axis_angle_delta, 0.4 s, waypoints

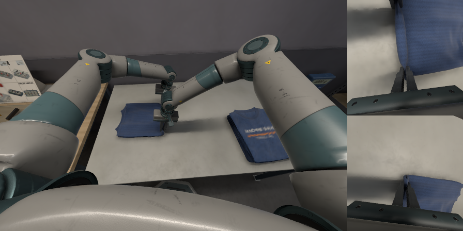R 472 132 40, -5 19 -98, -21 96 20, 10. L 672 169 41, -5 19 -98, -21 96 20, 8. Base. Camera 130 12 680, 58 8 -81, 14 -99 0

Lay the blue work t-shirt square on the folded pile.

right position: -0.1 0.4 4.3; rotation: -1.00 -0.06 -0.02 1.4; gripper: 0.6
left position: -0.1 0.3 4.3; rotation: -0.99 -0.11 -0.01 1.2; gripper: 0.5
